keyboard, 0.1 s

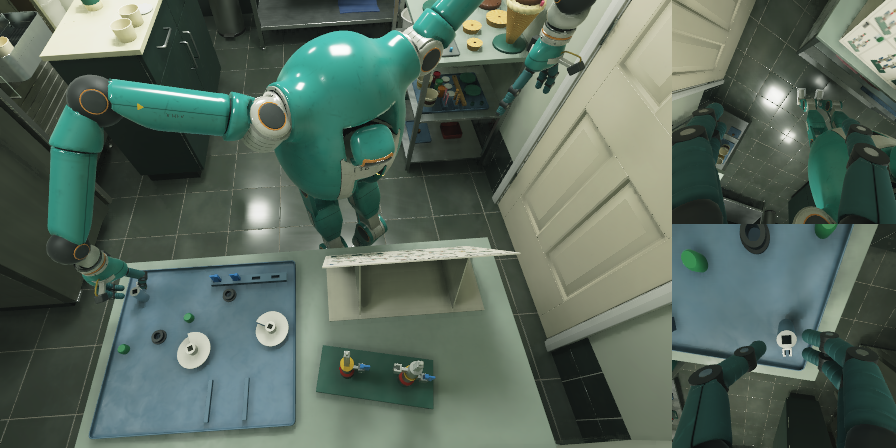R -565 852 324, 0 100 0, -95 0 -30, 39, tips 0 -29 145, 12 28 147, -12 28 147. L 435 579 695, 0 100 0, -83 0 -55, 126, tips 0 75 145, 12 -74 147, -12 -74 147. Base. Camera 939, -3 86 51, 100 3 0

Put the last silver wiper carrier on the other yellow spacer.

R> f1
